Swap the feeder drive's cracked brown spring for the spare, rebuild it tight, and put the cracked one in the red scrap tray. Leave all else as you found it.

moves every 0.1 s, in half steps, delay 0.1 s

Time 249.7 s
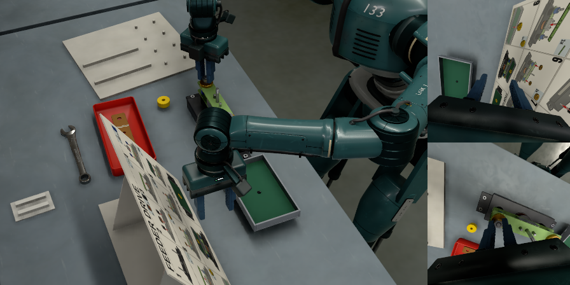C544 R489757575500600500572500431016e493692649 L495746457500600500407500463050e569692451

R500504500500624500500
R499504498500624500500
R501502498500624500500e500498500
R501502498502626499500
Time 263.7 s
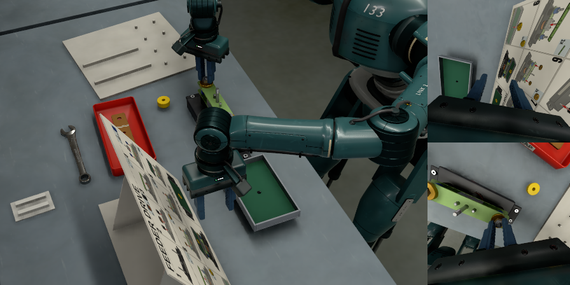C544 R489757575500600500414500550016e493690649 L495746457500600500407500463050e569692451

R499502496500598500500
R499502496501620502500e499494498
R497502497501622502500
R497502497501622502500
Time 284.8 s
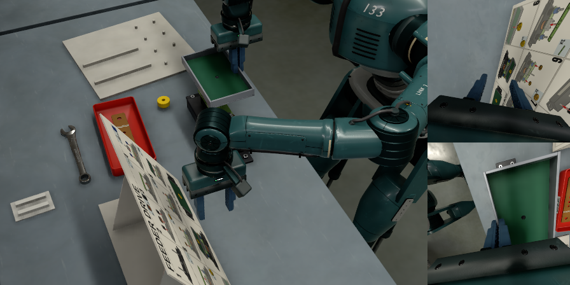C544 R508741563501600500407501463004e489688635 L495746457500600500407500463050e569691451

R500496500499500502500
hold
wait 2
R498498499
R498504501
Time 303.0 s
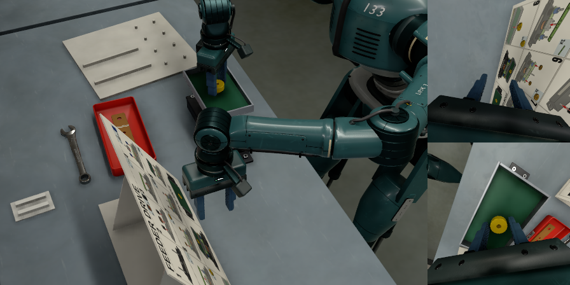C544 R496750558500600500477500403042e487695632 L495746457500600500407500463050e569691451

R500500500500380500500
R500500500499380498500
R500500500499380498500e500500500
R500500500498378501500
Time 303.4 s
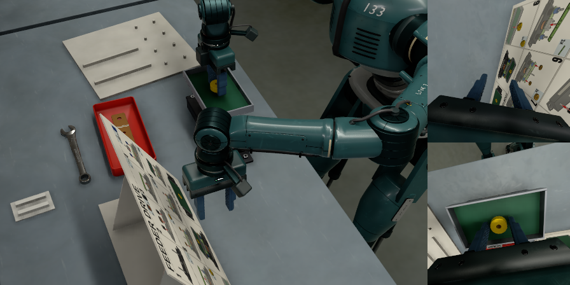C544 R496750558500600500559500420042e487696632 L495747457500600500407500463050e569691451

R500500500498386501460
R500500500500428500460
R500500500500472500461
hold
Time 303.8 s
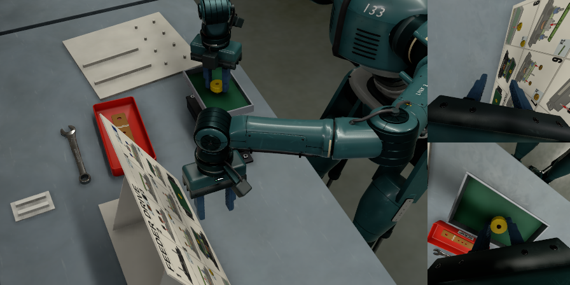C544 R496750558500600500593500462032e487696632 L495746457500600500407500463050e569691451

R500500500500508500500
R500500500500550500500
R500500500500594500500
R500500500502616499500e501488502
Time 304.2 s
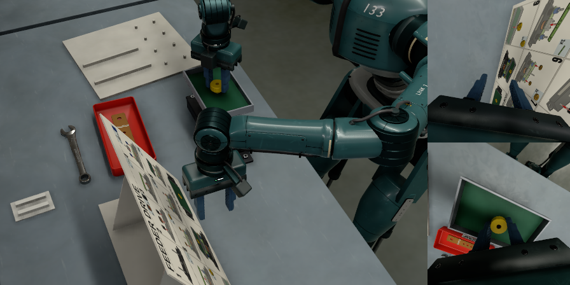C544 R496750558500600500575500433032e487696633 L495746457500600500407500463050e569691451

R500500500502620499500
R500500500502620499500
R500500500502620499500
R500500500502620499500
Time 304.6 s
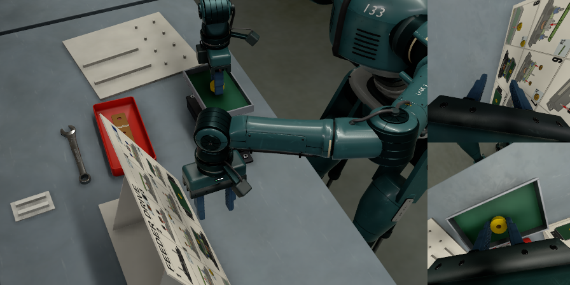C544 R496750558500600499497499400032e487695633 L495746457500600500407500463050e569691451

R500500500502620499500
R500500500504620499500e499490498
R500500500504620499500
R500500500504620499500
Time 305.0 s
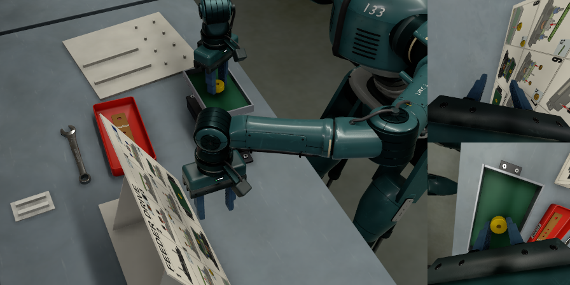C544 R496750558499600499422499438032e487693633 L495746457500600500407500463050e569691451

R500500500504620499500
R500500500503620497500
R500500500501620498500e501488498
R500500500501622498500
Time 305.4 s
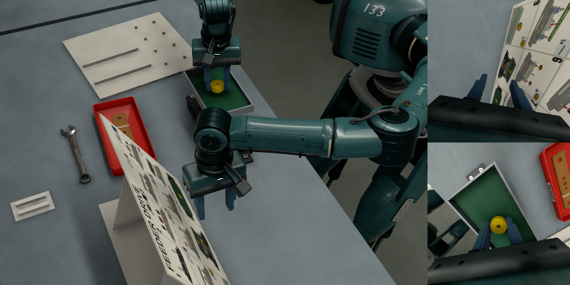C544 R496750558499600500402499519032e487692632 L495747457500600500407500463050e569691451

R500500500501622498500
R500500500501620498500
R500500500501620498500
R500500500501620498500
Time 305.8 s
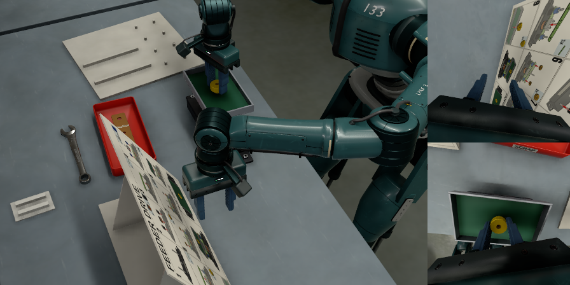C544 R496750558499600500452500588032e488691632 L495746457500600500407500463050e569691451

R500500500501622498500e501490498
R500500500502620499500
R500500500502620499500
R500500500502620499500
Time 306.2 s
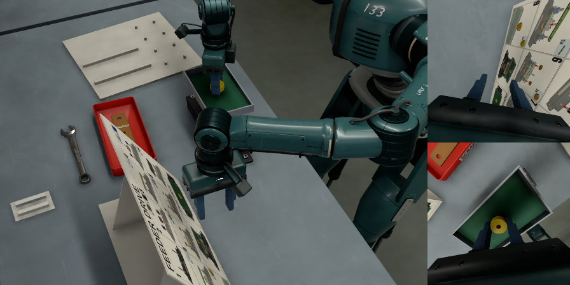C544 R496750558500600500536500593032e488690632 L495746457500600500407500463050e569691451

R500500500502612499500
R500500500502572499500
R500500500502528499500
hold
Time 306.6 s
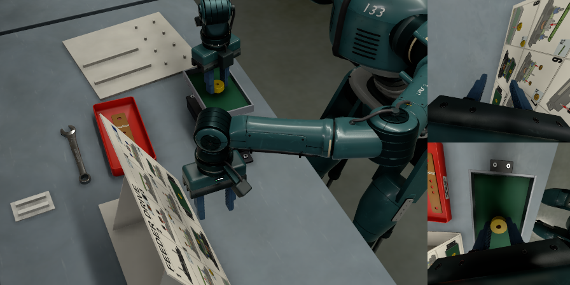C544 R496750558500600500579501561032e488689632 L495746457500600500407500463050e569691451

hold
R500500500502500499514
R500500500502500499510
hold
hold
